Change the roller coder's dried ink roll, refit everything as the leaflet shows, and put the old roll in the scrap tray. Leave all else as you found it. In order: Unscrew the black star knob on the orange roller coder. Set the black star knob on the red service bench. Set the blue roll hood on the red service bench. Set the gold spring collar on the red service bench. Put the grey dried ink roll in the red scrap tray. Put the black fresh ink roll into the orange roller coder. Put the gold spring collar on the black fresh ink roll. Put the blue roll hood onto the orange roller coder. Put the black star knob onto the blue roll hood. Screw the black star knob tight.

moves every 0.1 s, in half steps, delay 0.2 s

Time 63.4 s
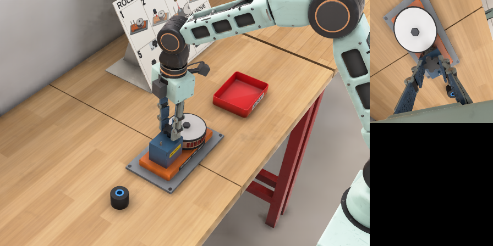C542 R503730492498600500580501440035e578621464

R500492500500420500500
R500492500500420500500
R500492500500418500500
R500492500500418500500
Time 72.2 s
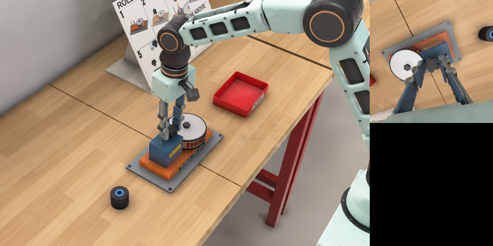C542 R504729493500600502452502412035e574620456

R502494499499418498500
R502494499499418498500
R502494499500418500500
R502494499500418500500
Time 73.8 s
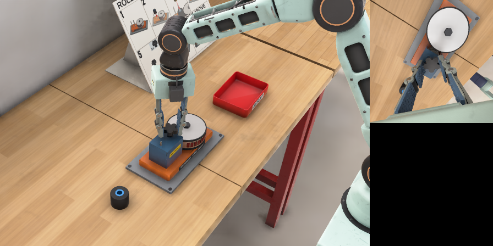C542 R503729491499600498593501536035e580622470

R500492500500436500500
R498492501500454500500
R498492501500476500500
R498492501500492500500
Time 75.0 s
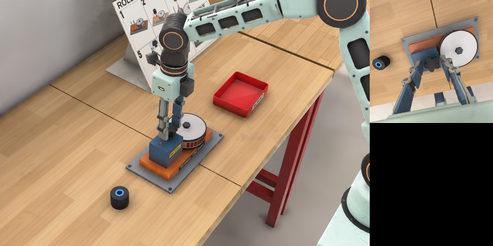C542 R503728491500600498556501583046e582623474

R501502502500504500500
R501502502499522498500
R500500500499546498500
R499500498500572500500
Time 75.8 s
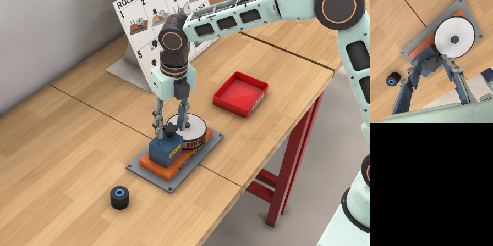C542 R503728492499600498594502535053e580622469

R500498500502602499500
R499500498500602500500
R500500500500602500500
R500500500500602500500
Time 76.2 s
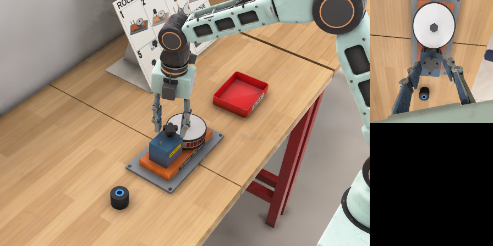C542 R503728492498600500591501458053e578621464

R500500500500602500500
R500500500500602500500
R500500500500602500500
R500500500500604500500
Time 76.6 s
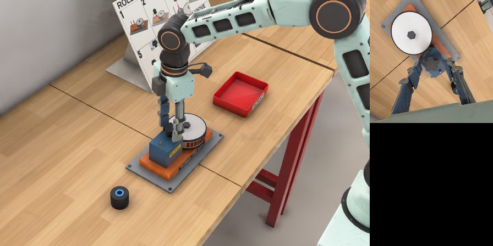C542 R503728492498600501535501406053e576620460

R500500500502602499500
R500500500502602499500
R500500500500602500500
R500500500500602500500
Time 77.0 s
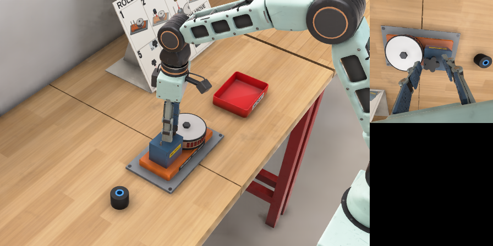C542 R504728492500600502458502409053e574620455

R500500500500602500500
R500500500500604500500
R500500500500602500500
R500500500500602500500
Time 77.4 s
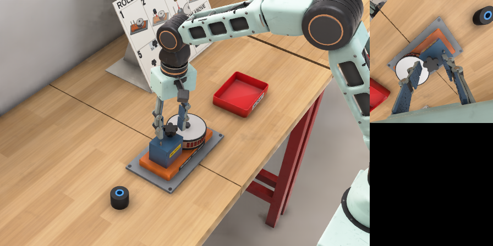C542 R504728492501600502406502465053e571620451

R500500500500602500500
R500500500500602500500
R500500500502604499500
R500500500502604499500
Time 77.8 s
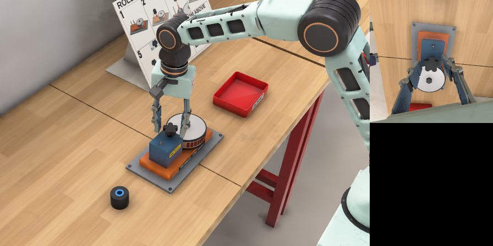C542 R504728492502600500413502550053e569621447

R500500500500602500500
R500500500500602500500
R500500500500602500500
R499502498502602499500
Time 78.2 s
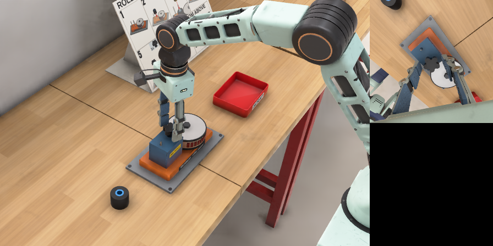C542 R504728492502600498465502594053e566622442

R500502500502600499500
R500500500500582500500
R502500499500558500492e488508481
R500504500500530500500
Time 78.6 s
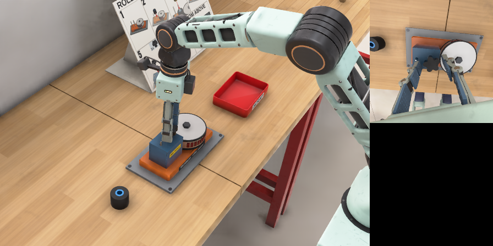C542 R503728491501600498539502592053e563624437

R499506498
R500506500
hold
hold
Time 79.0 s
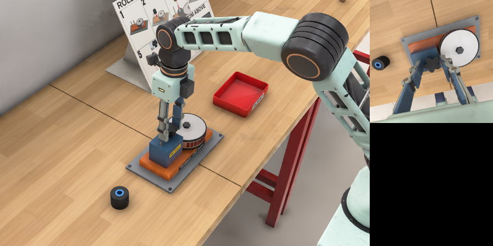C542 R503729491500600497556502583045e562625436

R500500500500500500460
R500500500500500500460
R500500500500500500460
R500500500500500500464
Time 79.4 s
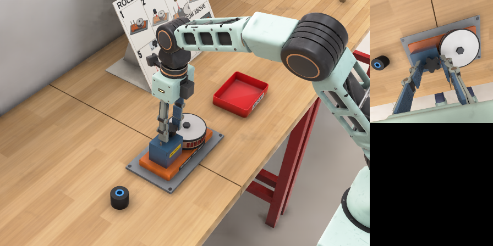C542 R503729491500600498556502583036e562625436

hold
hold
hold
hold
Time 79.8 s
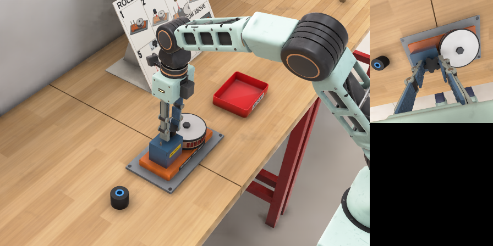C542 R503729491500600498556502583035e562625436

R500498500500482500500
R500496500500462500500
R500496500500442500500
R500496500500426500500
R502496499500418500500
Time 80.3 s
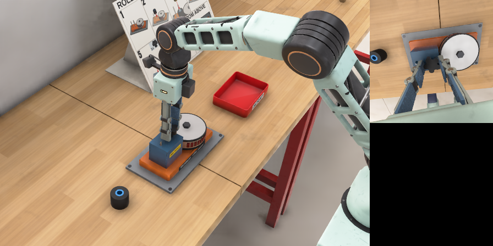C542 R504729491501600498533502595035e563624438

R502496499500418500500
R502496499500418500500
R502496499500418500500
R502496499500418500500
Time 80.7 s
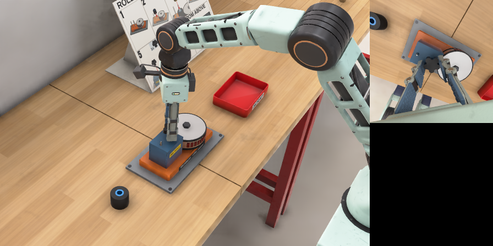C542 R504729491502600499471502596035e566622442

R502494499500416500500
R502494499498418501500
R502494499498418501500
R502494499500418500500
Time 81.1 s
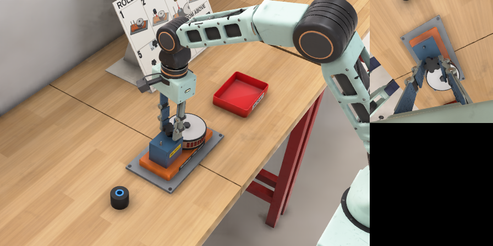C542 R504729492502600500421502561035e568621446

R502494499500420500500
R502494499498418501500
R500494500498416501500
R500494500500418500500
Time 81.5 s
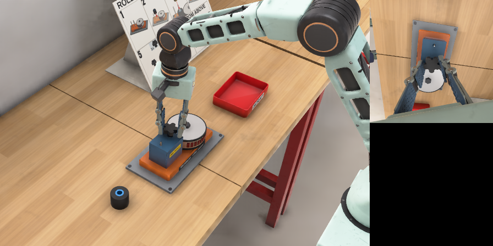C542 R504729492502600502400502502035e571620449

R500494500500420500500
R500494500499418498500
R502494499499418498500
R502492499500418500500
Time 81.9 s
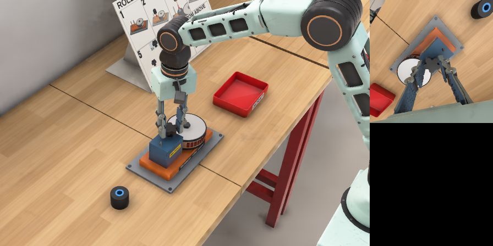C542 R504729493501600502418502443035e572620453

R502492499500416500500
R502492499499418498500
R502492499499418498500
R502492499500418500500
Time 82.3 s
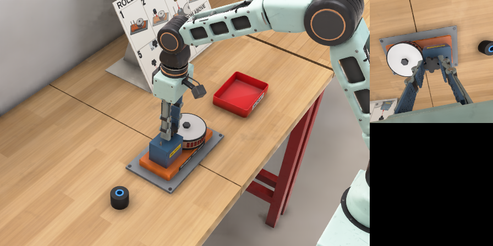C542 R503729493499600502475502403035e574620457

R500492500500418500500
R500492500499418498500
R500492500500418500500
R500492500500418500500
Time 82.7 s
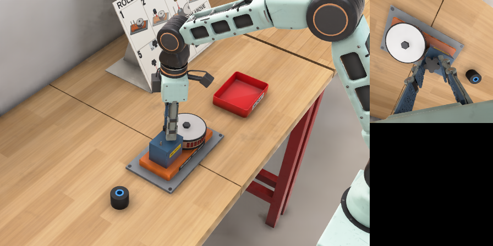C542 R503729493499600501537502407035e576620460

R500492500499418498500
R500492500500418500500
R502498499500418500500
R502502499500418500500
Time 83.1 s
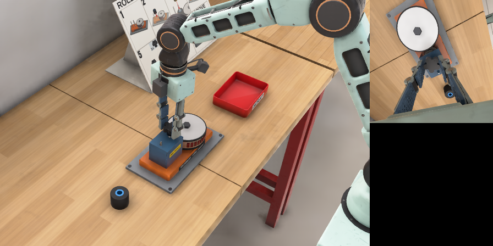C542 R503728492498600500580502440035e578621464

R502502499499418498500
R500500500499418498500
R500500500498418501500
R502500499498418501500
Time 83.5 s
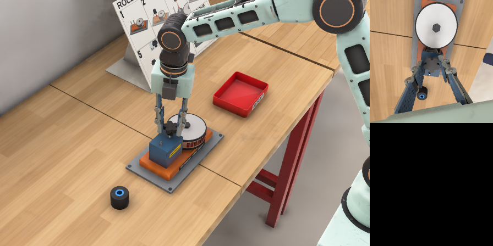C542 R503728492499600499600501498035e579621468

R502500499500418500500
R499500498500418500500
R499498498500422500500
R500498500500436500500
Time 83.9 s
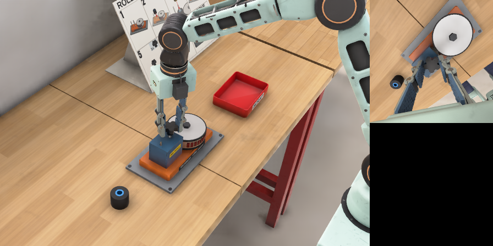C542 R503728491500600498578501563035e581622472

R500500500500454500500
R500500500500474500500
hold
hold
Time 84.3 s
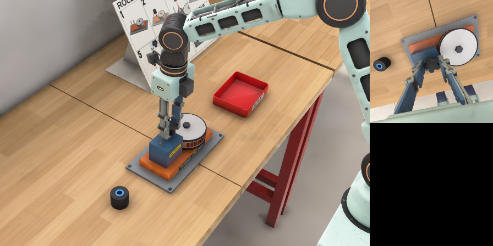C542 R503728491501600498556501583035e582623474

R500496500
R500490500
R500486500
R500484500
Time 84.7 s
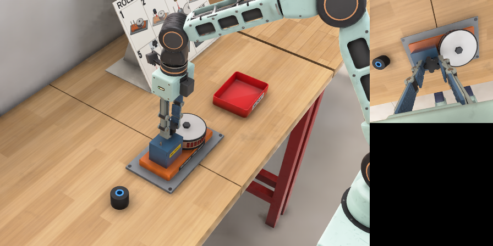C542 R503726491500600498556501583035e583623474

R500484500
R502482499
R511482492
R525484483
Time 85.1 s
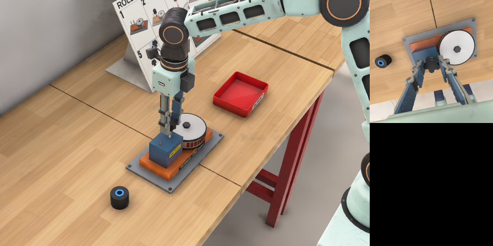C542 R504723491500600498556501583035e584622473

R543492475
R556500465
R561510459
R560520460499500498500
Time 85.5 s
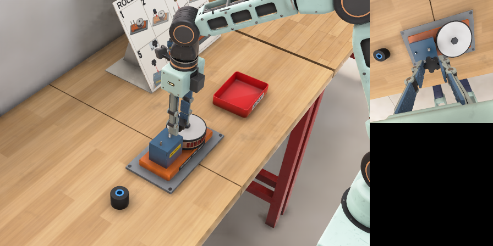C542 R512722486500600498556501583035e591616468

R553536467
R542548473
R533560477
R526568481
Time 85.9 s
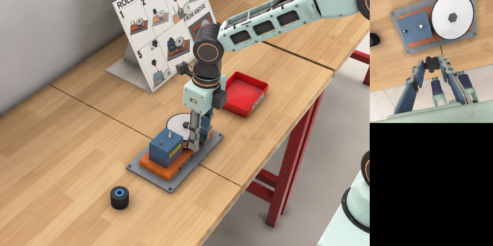C542 R524731478501600498556501583035e596612463

R518574487
R511574492
R505560496
R502542499
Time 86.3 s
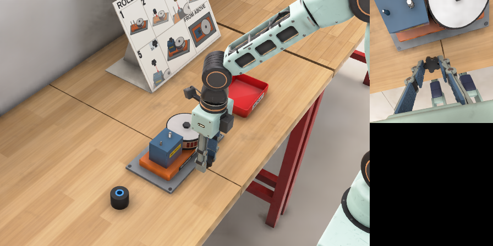C542 R528745475501600498556501583035e592615467

R500526500
R500516500
R500510500
R500508500
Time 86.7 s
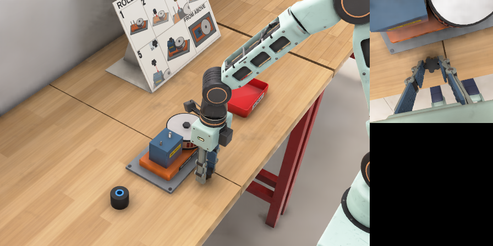C542 R528752475501600498556501583035e588618470

R500508500
R500506500
hold
hold
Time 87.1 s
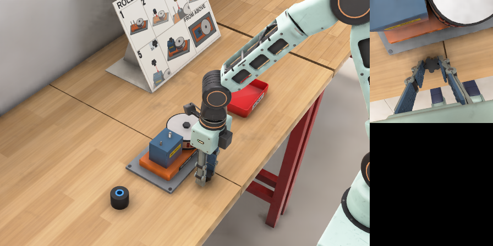C542 R528754475501600498556501583035e587619470

R500500500500500500514
R500500500500500500505
hold
hold
R500500500500500500514
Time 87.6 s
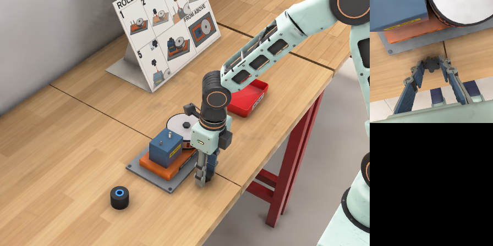C542 R528754475501600498556501583041e587619470

hold
hold
hold
hold
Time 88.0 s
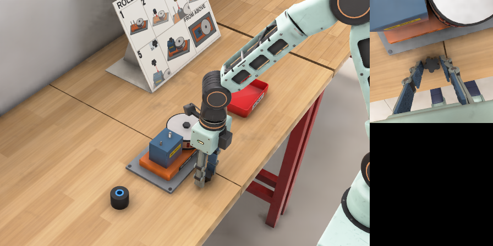C542 R528754475501600498556501583054e587619470

hold
R500490500
R500480500
R500470500
R498468501500502500503
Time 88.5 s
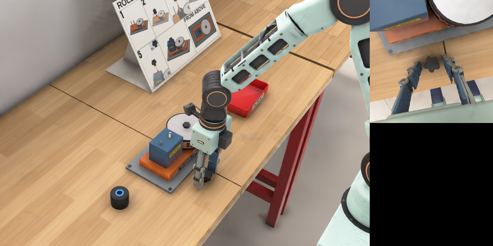C542 R528752475501600498556501583054e588618469

R498470501500508500500
R497472502500514500504
R494466502500524500500
R491458504500532500500
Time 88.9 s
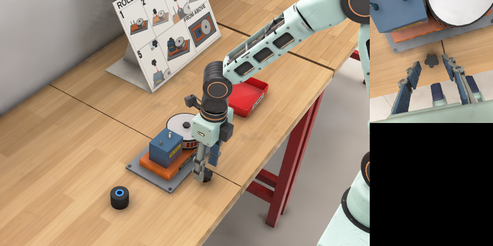C542 R528745475500600498559501580059e592615467

R492454506500536500500
R492454506500536500504
R488460507499534498500
R483468508499534498500
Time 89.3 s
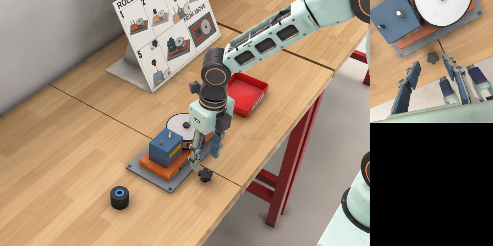C542 R526736476500600498577501564060e595612462

R482480509500534500500
R480484510500536500505
R478486511500536500500
R478488511500534500500
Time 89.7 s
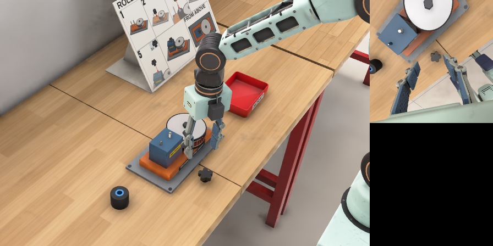C542 R522730478499600498591501541064e594612461

R480488510500534500500
R478486511500534500504
R477486513500536500500
R477488510500536500500
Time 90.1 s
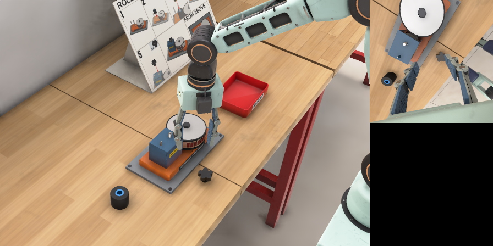C542 R517727481499600498599501515069e591613461

R477492510501534502500
R476494511502534499504
R472498513500534500500
R468506514500536500500
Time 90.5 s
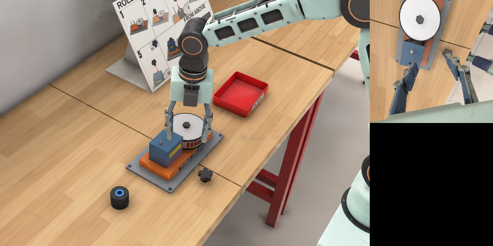C542 R512724483499600499599501485076e587615462

R469508516500536500500
R470508513501534502500
R471508512501534502500
R473514511500532500500
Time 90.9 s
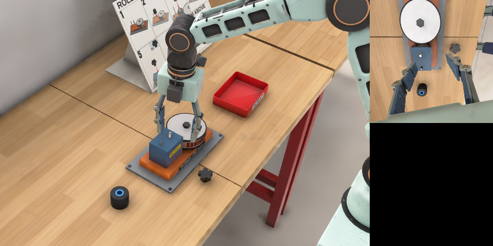C542 R505726487499600499591501459076e581618464

R482534509500522500500
R490552503
R497550500501502502500
R500538500
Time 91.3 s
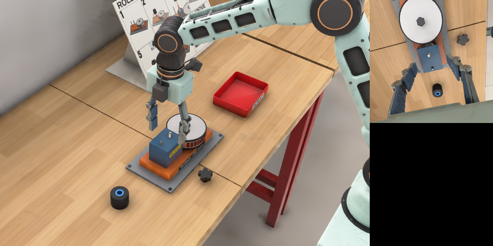C542 R501731488499600499583501444076e576623466

R500526500
R500518500
R500512500
R500508500
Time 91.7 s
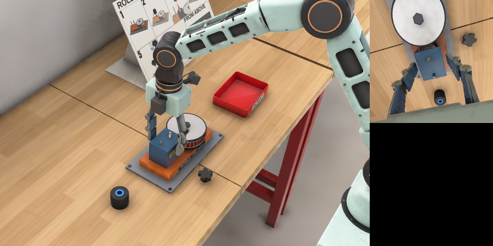C542 R500739488498600500583501444076e574624467

R500504500
hold
hold
R500500500500500500487
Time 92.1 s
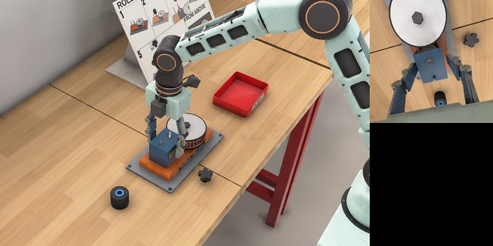C542 R501740488498600500583501444076e573625467

hold
R502500499
hold
R500500500
hold
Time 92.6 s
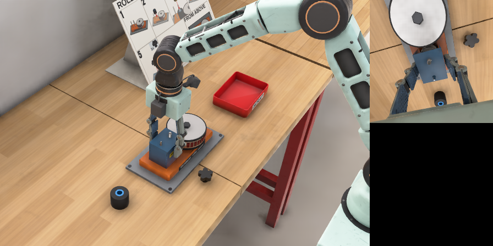C542 R501740488498600500583501444063e574625467

R500500500500500500460
R500500500500500500460
R500500500500500500460
R500500500500500500490
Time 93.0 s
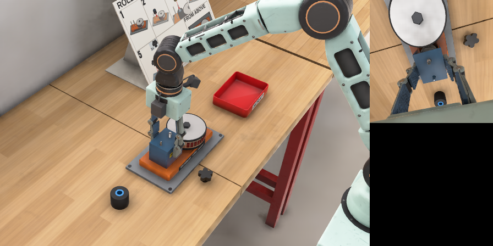C542 R501740488498600500583501444057e573625467

R500500500500500500490
R500500500500500500490
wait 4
R500496500
R500492500
R500486500
R500484500
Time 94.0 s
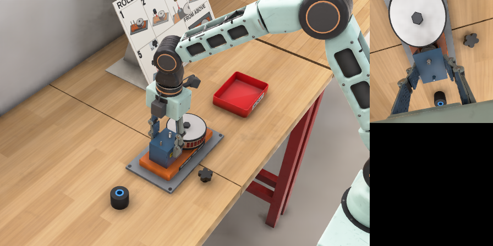C542 R501740488498600500583501444057e574624467

R500484500
R500482500
R500476500
R500470500
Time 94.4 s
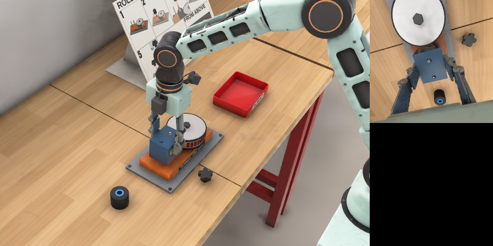C542 R501736488498600500583502444057e575623466

R500460500
R500448500
R500442500
R500446500
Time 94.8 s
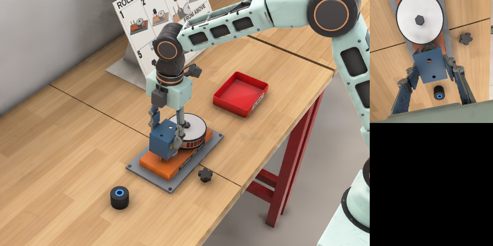C542 R501729488498600500583502444057e578621464

R500456500
R500470500
R500484500
hold
